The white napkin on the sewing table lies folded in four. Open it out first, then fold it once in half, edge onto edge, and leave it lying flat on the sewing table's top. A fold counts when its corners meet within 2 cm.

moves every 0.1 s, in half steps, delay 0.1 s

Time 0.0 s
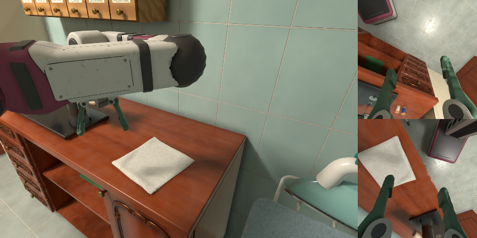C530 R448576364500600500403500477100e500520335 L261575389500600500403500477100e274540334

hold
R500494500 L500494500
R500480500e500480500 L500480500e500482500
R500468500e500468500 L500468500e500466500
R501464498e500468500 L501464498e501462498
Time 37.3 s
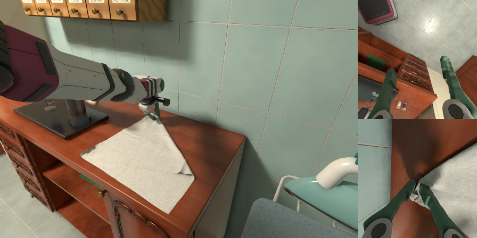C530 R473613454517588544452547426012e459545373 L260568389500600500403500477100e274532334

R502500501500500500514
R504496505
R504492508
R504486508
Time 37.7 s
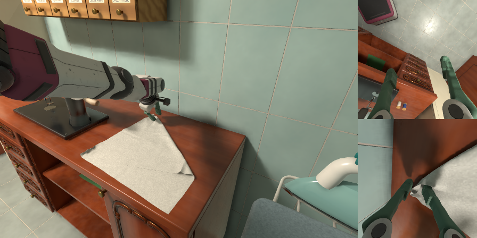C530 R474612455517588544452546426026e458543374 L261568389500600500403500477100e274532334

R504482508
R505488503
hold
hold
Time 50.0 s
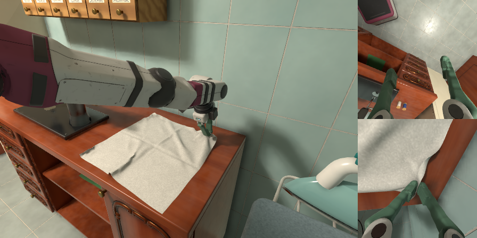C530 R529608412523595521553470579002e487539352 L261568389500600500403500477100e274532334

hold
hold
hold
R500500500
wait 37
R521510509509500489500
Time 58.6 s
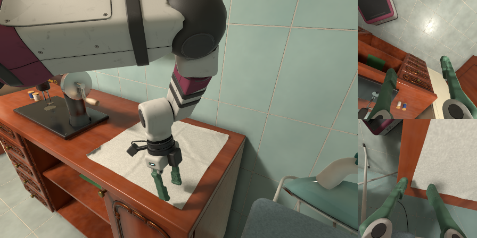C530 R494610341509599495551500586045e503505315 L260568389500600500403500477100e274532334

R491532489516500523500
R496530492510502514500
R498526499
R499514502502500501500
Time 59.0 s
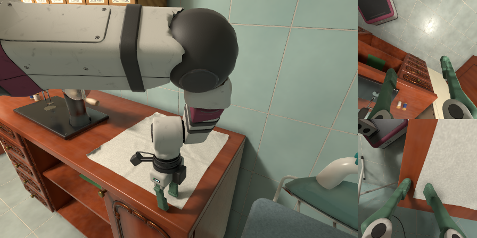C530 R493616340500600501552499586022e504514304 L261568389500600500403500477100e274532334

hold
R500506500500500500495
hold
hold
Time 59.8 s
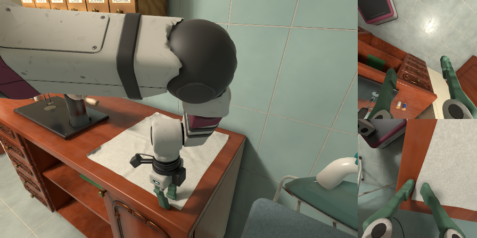C530 R493616340501600502551498586017e504514304 L260568389500600500403500477100e274532334

R502504501
R505504503499500502495
R504504505
R504504505499500502495
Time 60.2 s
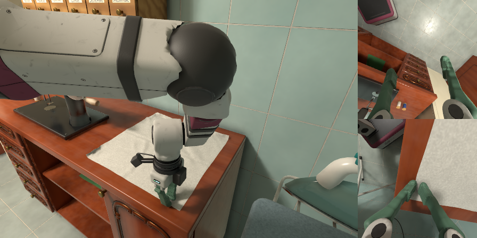C530 R494616340500600501551499586005e504515304 L260568389500600500403500477100e274532334

R506504506
R504504505
R504504505
R506504506
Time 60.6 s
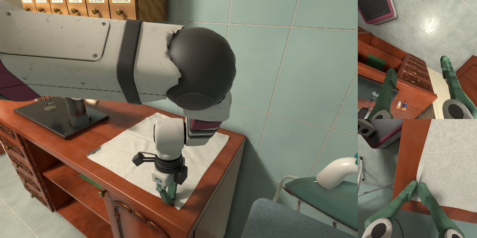C530 R494616341500600501551499586001e504516304 L260568389500600500403500477100e274532334

hold
hold
hold
R508470506491500496500
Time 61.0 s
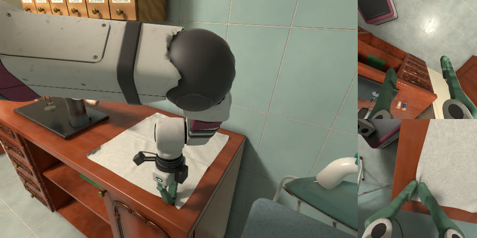C530 R494617342500600501551499586001e504516304 L260568389500600500403500477100e274532334

R511438509481500497500
R505444511477500506500
R502460508475502512500
R504460508473502511500
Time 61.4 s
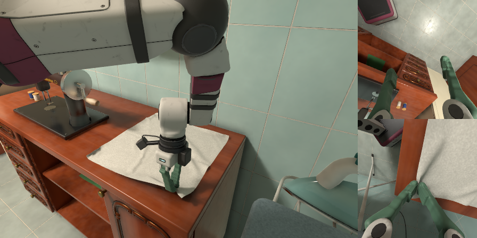C530 R496606344497599484551515585001e503503318 L260568389500600500403500477100e274532334

R509452511472500510500
R516440520473500508500
R521432533478500507500
R527428549487500508500
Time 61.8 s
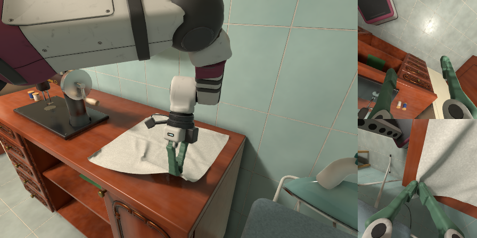C530 R500591350489593465549535580001e502503322 L261568389500600500403500477100e274532334

R534428561498500506500
R541438568511502502500
R548450577522502495500
R552466585531500489500
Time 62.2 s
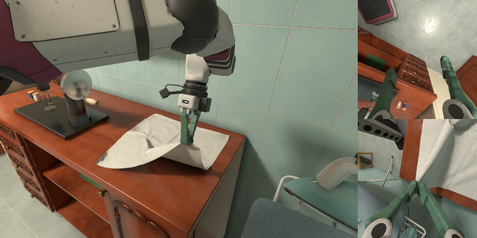C530 R508579364488596473550529582001e502504325 L261568389500600500403500477100e274532334

R553478590537500484500
R549490585535500483500
R547498574530500484500
R539504561519500489500
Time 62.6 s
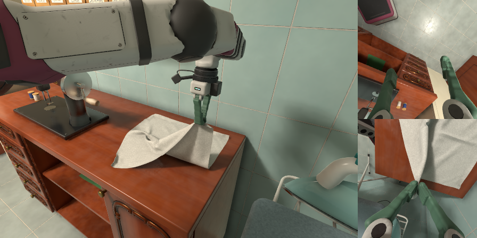C530 R518576382498600497551503586001e502510327 L260568389500600500403500477100e274532334

R532508550
R530514546
R529518548
R527520546
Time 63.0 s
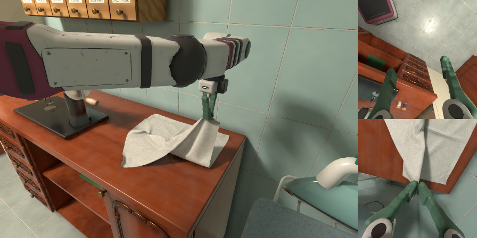C530 R525579392499600501551500586001e498522339 L261568389500600500403500477100e274532334

R525526545502500494500
R532542553512500482500
R540556562523500469500
R539564557525500466500
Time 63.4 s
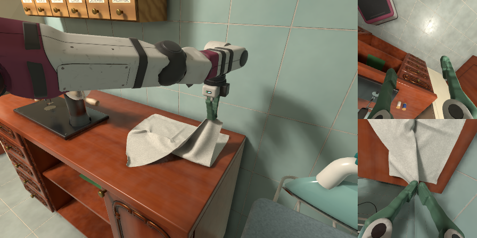C530 R531588404509599509550488586001e492527350 L260568389500600500403500477100e274532334

R534566546523502469500
R526562534521502475500
R518558524519500479500
R514554519516500479500
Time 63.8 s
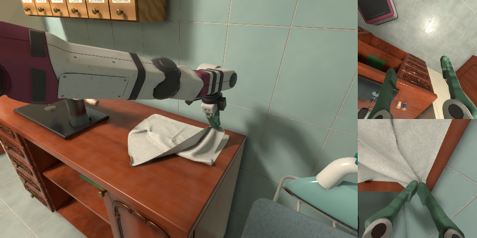C530 R536603412528593524546465582000e489536350 L261568389500600500403500477100e274532334

R512546515515500481500
R509528508510500488500
R505512503
hold
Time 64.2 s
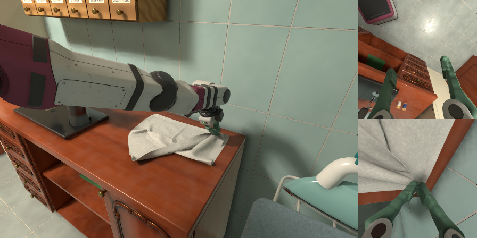C530 R538608414535589529543457579000e488541350 L261568389500600500403500477100e274532334

R500500500501500498500
hold
hold
R502500501501500498500
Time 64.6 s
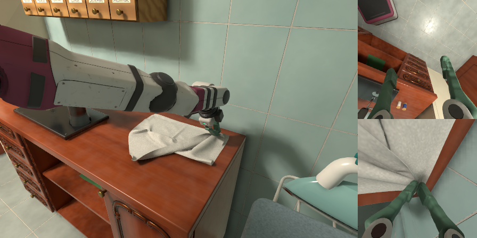C530 R538608414535589530543456579000e488541349 L261568389500600500403500477100e274532334

R506508509506500492500
R510516518512500486500
R513520523515500481500
R513518520516500479511
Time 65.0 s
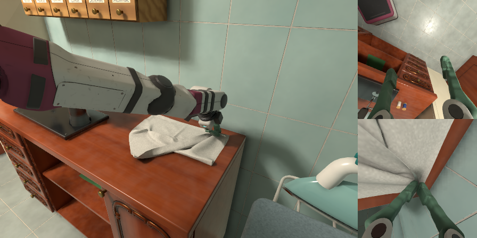C530 R540611417543583536538447576000e486544350 L261568389500600500403500477100e274532334

R508510513510500485500
R502502504504500493500
hold
hold
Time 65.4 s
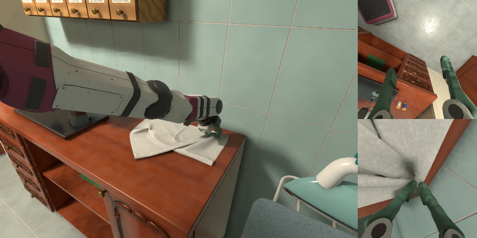C530 R541613419549577540534441573012e485545350 L260568389500600500403500477100e274532334

hold
R500500500500500500514
R502496504
R503492507
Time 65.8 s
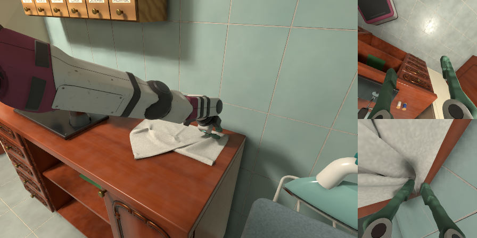C530 R541612419549577540534441573024e485545350 L261568389500600500403500477100e274532334

R504484508
R504480508
R502488504
R499496502
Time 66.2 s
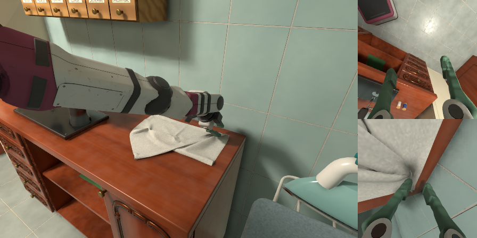C530 R542609420549577540535441573026e485543352 L260568389500600500403500477100e274532334

hold
hold
R487464491485500519511
R467434481468496534515
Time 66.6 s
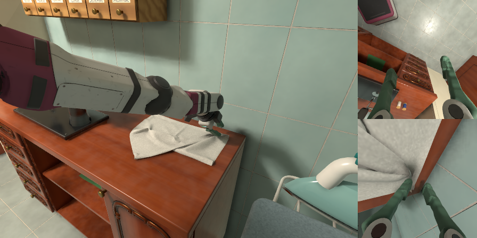C530 R540606420545582536538446575026e486541352 L261568389500600500403500477100e274532334

R443440470452488533500
R423466461442480529514
R412490456452474533500
R408506458465472539500
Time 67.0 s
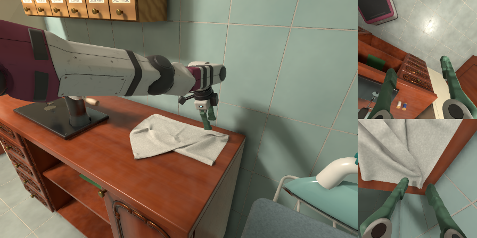C530 R525598412520598508534485593041e486533356 L260568389500600500403500477100e274532334

R415512461480470534500
R421512464492470526500
R420512462496470517500
R415512461497468508503
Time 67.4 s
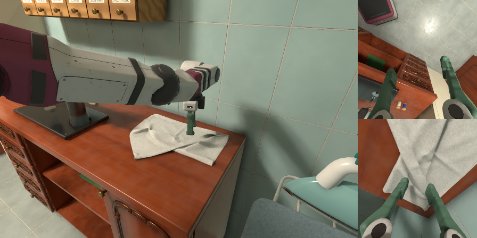C530 R507601404501600501513499599041e490538347 L261568389500600500403500477100e274532334

R411514460498466503500
R409514459499464502504
R411514460501464503500
R411514460501466503500
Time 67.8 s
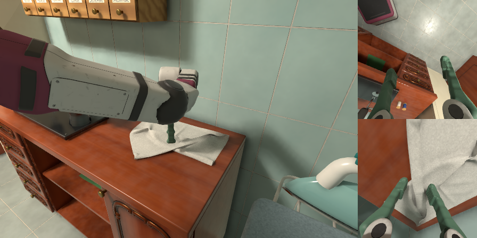C530 R486604394501600501484499599045e494542336 L260568389500600500403500477100e274532334

R415514461498466503500
R422512465498468503500
R449508479499480502500
R478504490
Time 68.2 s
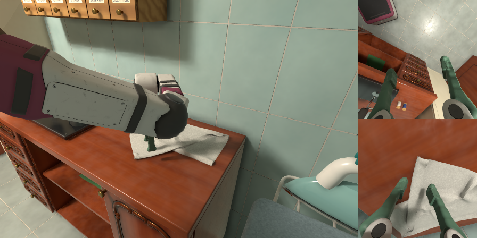C530 R473606389501600501466500594045e493547332 L260568389500600500403500477100e274532334

R495500497499498502500
R498500499
hold
hold
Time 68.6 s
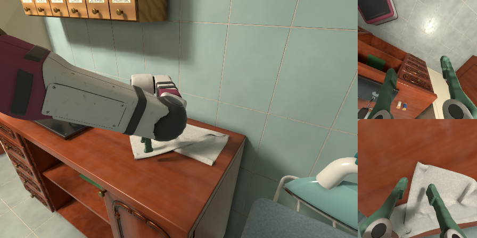C530 R472606388500600500465500594045e493547332 L261568389500600500403500477100e274532334

R497514505502500501488
R493528510504500501476
R493532514504500501500
R493530514503500502500
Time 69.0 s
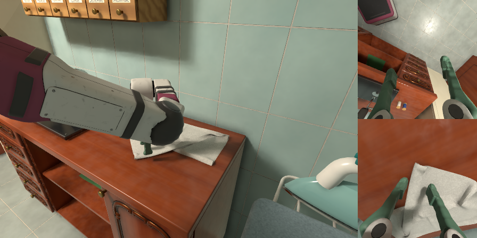C530 R471611390499600502465498594038e490551333 L261568389500600500403500477100e274532334

R496528507
R499524502
R500514500
R500504500
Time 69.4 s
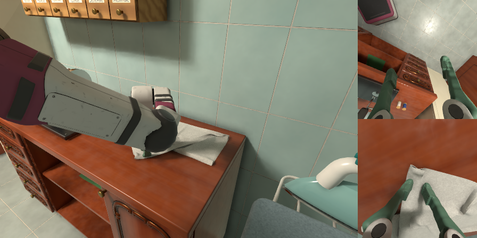C530 R470616391499600503465497594021e488555333 L260568389500600500403500477100e274532334

R500504500500500500495
hold
hold
hold
hold
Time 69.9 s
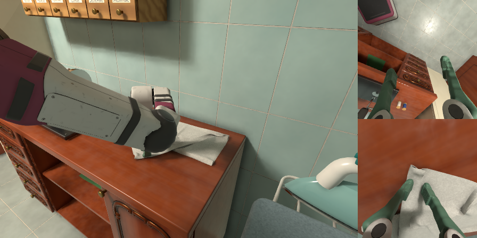C530 R470616391499600503465497594016e488555333 L260568389500600500403500477100e274532334

hold
R500504500502500501494
R501504498
R502504497502500501495
